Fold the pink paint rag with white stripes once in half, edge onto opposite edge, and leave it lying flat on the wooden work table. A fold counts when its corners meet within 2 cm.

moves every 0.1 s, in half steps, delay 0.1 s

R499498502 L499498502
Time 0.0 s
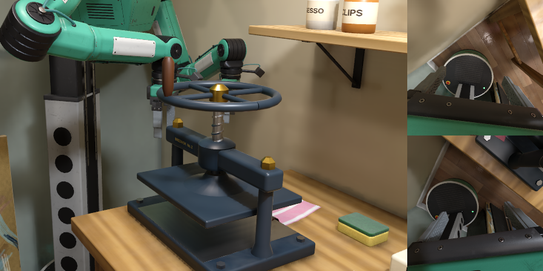C516 R476586568500600501480501402110e413516502 L523592634500600500480500402110e482572710

R498500505
R495504515506506501500
R493510532514516502500
R488516552524526504500
R486518570534536506500e492514508
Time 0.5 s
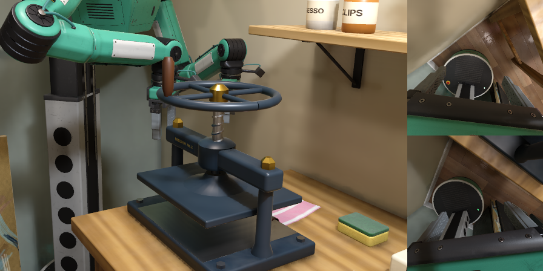C516 R475588574499599511470510405110e412518503 L523592634500600500480500402110e482572710

R485518588545548511500e489514510
R488514602551560518500e486520511
R491508610557572525500e482526516
R498498613562582532500e476528520
R507490608565590540500e471528522
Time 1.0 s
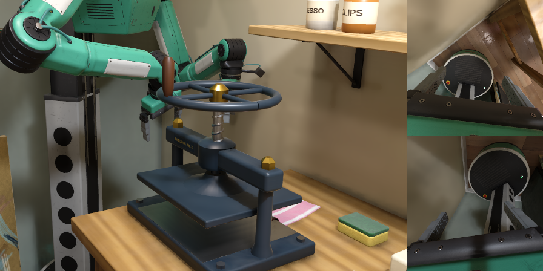C516 R472592597499586551426534442110e410523506 L523592634500600500480500402110e482572709

R520484594567594547500e471526522
R532484576567600556500e467528525
R540486553567602560500e464526526
R546494529567602565500e462524527
R546506505564598563500e462520527
